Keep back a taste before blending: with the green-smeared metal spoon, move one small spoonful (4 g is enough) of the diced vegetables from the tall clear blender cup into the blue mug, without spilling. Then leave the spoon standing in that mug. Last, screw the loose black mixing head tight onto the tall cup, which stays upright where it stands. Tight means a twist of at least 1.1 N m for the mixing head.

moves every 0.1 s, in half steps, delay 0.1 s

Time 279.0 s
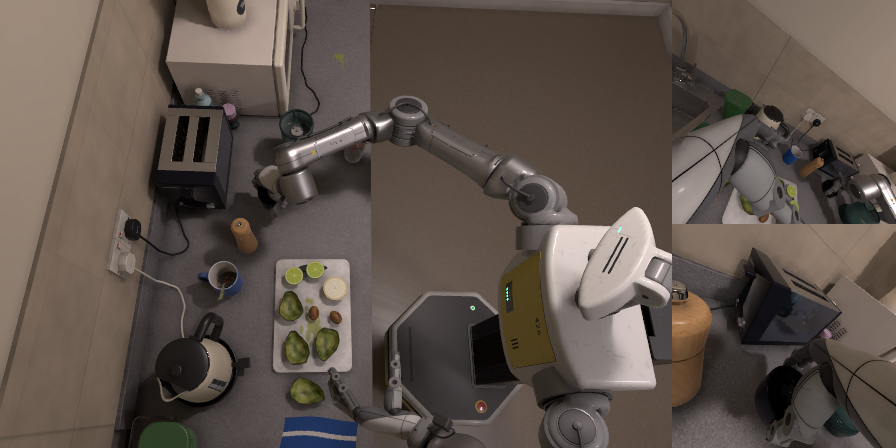C569 R467805388500600499431501572073t511507634i526595636m507598635r489546560e557759420 L523728267481540590593478529104t509510633i525389635m506387635r489387631e588706149

R502498500t502537494
Rt502537494
Rt502537494
Rt502537494
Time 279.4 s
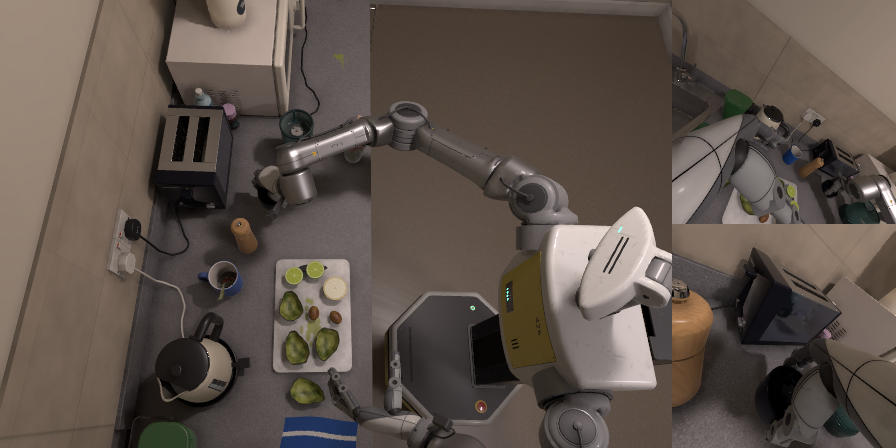C569 R467805388500600500431500572073t511507634i526595636m507598635r489546560e557761419 L523728267481540590593478529104t509510633i525389635m506387635r489387631e588705149

R506492503500498502500t502537494 L502500511502500500500
R511482506500494502500t502537494 L500502524502502500500
R518470513500488500500t502537494 L497506544504506503500
R523458518500484500500t502537494 L496508564503510505500e418522532
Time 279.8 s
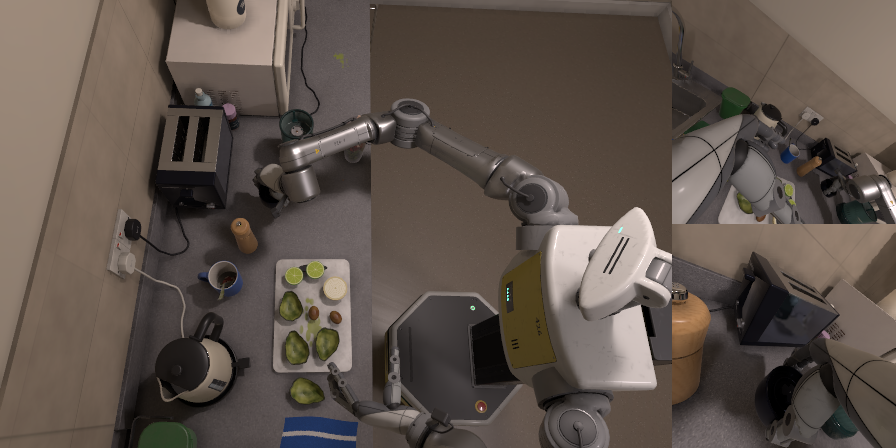C569 R468802389499600500428499570073t511507634i526595636m507598635r489546560e558760421 L522729270482539590593478528104t509510633i525389635m506387635r489387631e585706150

R529444523500478500500t502537494 L492514586505512505500e393532550
R536432528500472500500t502537494 L491516606507512505500e374542569
R541424533500470500500t502537494 L489518618509514506500e371550587
R545420535498468498500t502537494 L490520624509516507500e379554596
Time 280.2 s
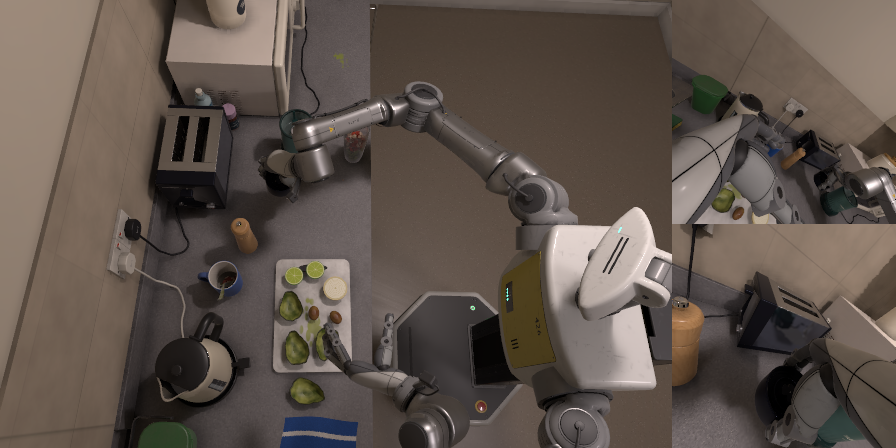C569 R474790394499600501417499556073t511507634i526595636m507598635r489546560e565754429 L520732290490534593596480518104t509510633i525389635m506387635r489387631e563713160

R545418535498472498500t502537494 L490522624509516507500e393558602
R545416534498476500500t502537494 L492522624509516507500e405558611
R545418534500482500500t502537494 L493522622507514505500e420554611
R545420535500488500500t502537494 L495524621507514505500e432552609
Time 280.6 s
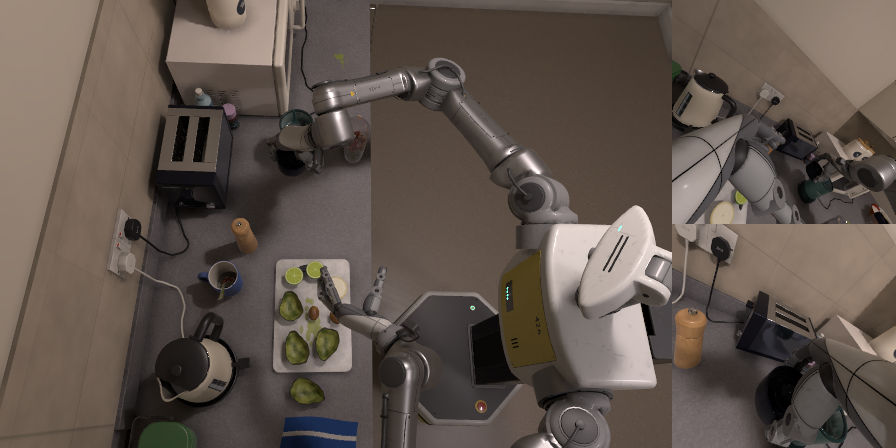C569 R483774401499600500408499539073t511507634i526595636m507598635r489546560e577743438 L518737317501528596599484504104t509510633i525389635m506387635r489387631e540724182

R545418537498496500500t501537494 L499528619505514505500e446548611
R547420538498502498500t501537494m499480498 L503530620505514505500e456548612
R547422538500506498500t501537494 L507530621506514503500e464542612
R549426538500506500500t501537494 L509532619504514501500
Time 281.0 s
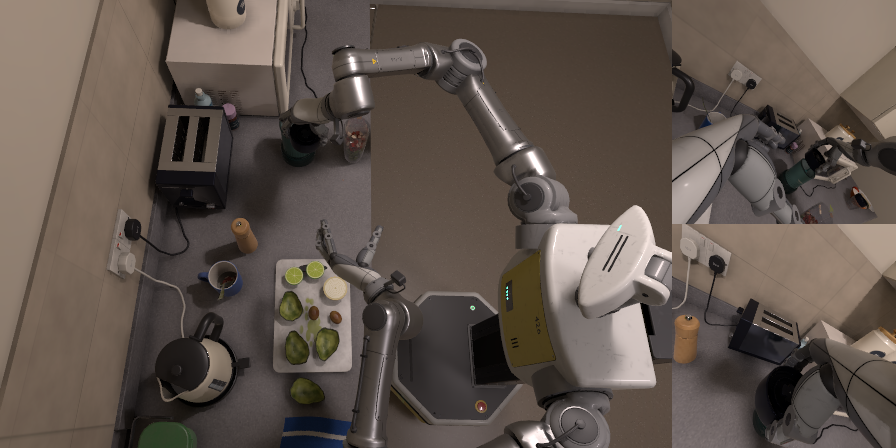C569 R493757410499600500407499537073t511507634i526595636m507598635r489546560e587733444 L519743344511525596599487492104t509510633i525389635m506387635r489387631e528734206

R553428539500504500500t501537494 L508532617504514503500
R558436542t501537494 L508532615504512503500
R564446543498498498500t501537494e571456513 L507528610505510505500
R570452544500494500500t501537494 L505526608505510505500
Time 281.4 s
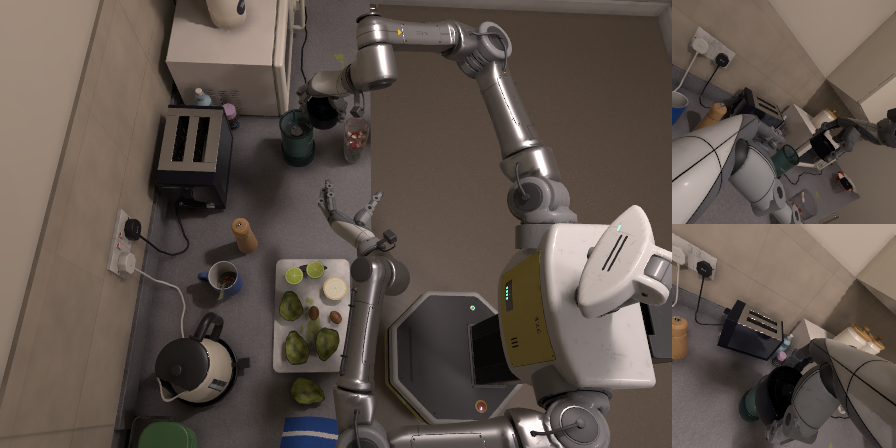C569 R504744419499600500408499539073t511507634i526595636m507598635r489546560e599722447 L521750370521523595598489481104t509510633i525389635m506387635r489387631e524741229

R559464534500494500500t501537494e585428499 L502520587505508505500
R545476521500494500500t501537494e562444494 L501512559
R535484512500494500500t501537494i499481499e536488500 L498508540504502503500
R532486513500494498500t501537494m500480497e517532509 L496506538504502503500
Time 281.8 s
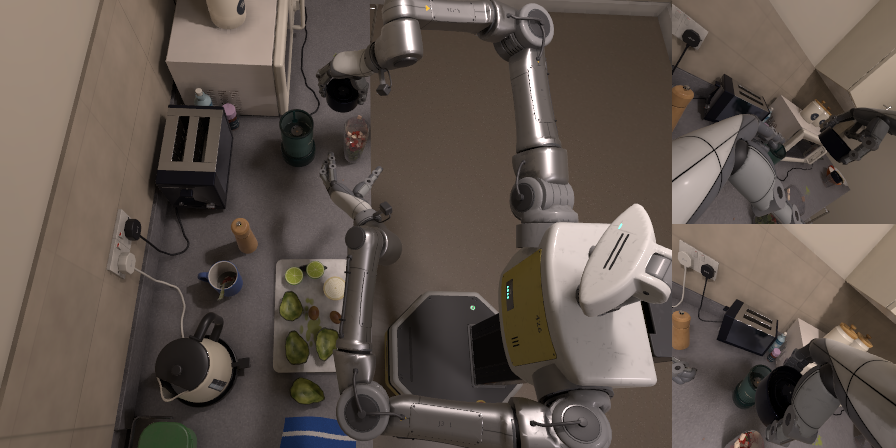C569 R515737425499600500406499534073t511507634i526595636m506598635r489546560e617708447 L521753388526521594597492475104t509510633i525389635m506387635r489387631e525745247

R533486519498494498500t500537494e508556513 L497508546504502503500
R541484523498494500500t500537494 L499512569505504505500
R547482524500494500500t500537494 L501514583507506507500
R540484516502494498500t500537494 L502514577507504505500
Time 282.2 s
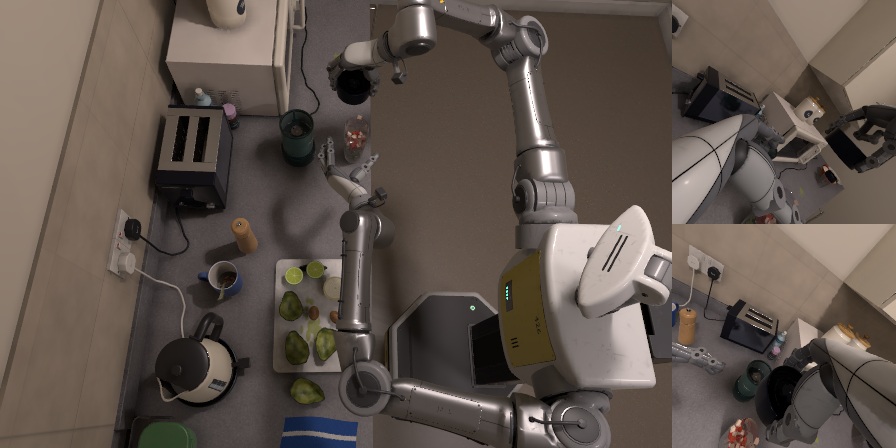C569 R522734430499600499405499530073t511507634i526595636m507598635r489546560e620719450 L521756401529518594596496472104t509510633i525389635m506387635r489387631e527746258

R525488508502496498500t500537494 L501510559505502505500e520500564
R512492498t500537494 L500506536504502503500e515494545
Rt500537494 L499502520504502503500
Rt500537494 L499500508
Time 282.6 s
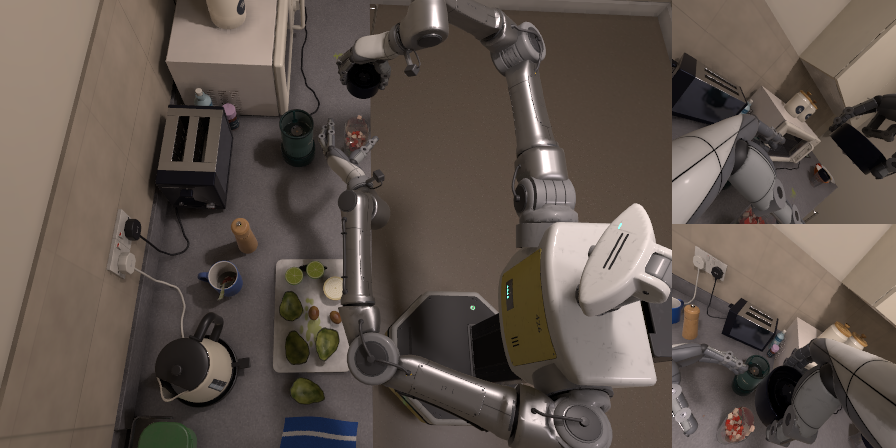C569 R526733432499600500404499528073t511507634i526595636m507598635r489546560e621725451 L521758413531516594595499468104t509510633i525389635m506387635r489387631e531747271

Rt500537494
Rt500537494
Rt500537494
Rt500537494
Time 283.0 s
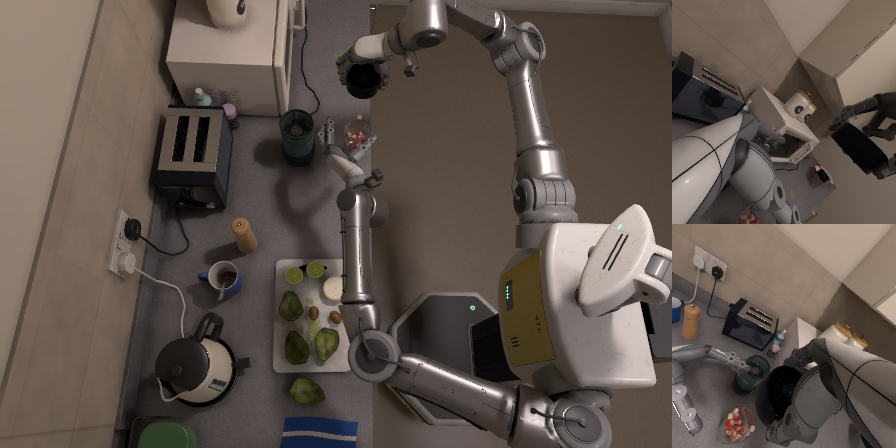C569 R526733432500600500404500528073t511507634i526595636m507598635r489546560e621725451 L520759414531515594595500468104t509510633i525389635m506387635r489387631e531747272

Rt500537494
Rt500537494 L503496494
R505496497t500537494 L501496492
Rt500537494
Rt500537494
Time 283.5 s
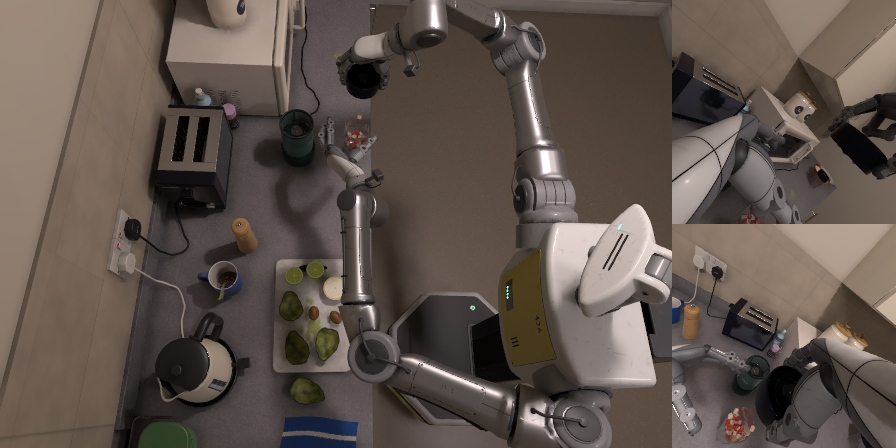C569 R526733432500600500404500528073t511507634i526595636m507598635r489546560e621725451 L520758413531515594595500469104t509510633i525389635m506387635r489387631e531747272

R503498496t500537494
Rt500537494
R503498496t500537494
R503504496t500537494e500508500 L503506496e501504506
R503518496t500537494e500522500 L505520497e501518506
R502532498t500537494e500534500 L502532498e501532506
